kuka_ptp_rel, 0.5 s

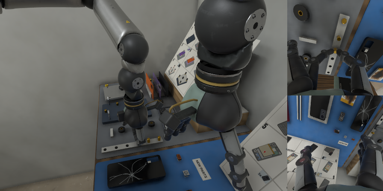R joints 120 47 -124 133 -68 8 82, 398 -221 193, 0 0 -100, 0 100 0, 126, tips 0 -75 145, 23 74 147, 0 74 147, -23 74 147. L joints 89 11 -118 108 -64 -10 -99, 392 20 27, 0 0 -100, -25 -97 0, 5, tips 0 12 144, 23 -96 134, 0 -10 146, -23 -95 135. Torso joints 755. Base. Camera 188 -349 464, 46 71 -53, 82 -57 -5

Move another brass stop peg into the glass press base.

L: PTP_REL {A1 0.78, A2 0.43, A3 0.57, A4 0.95, A5 -0.61, A6 0.52, A7 0.50}
L: GRIP(0.0)
L: SET_thumb({thumb_x 0.0, thumb_y -1.1, thumb_z -0.6})
L: SET_index({index_x 0.0, index_y 9.0, index_z 6.0})
L: SET_ring({ring_x 0.0, ring_y 3.8, ring_z 2.2})
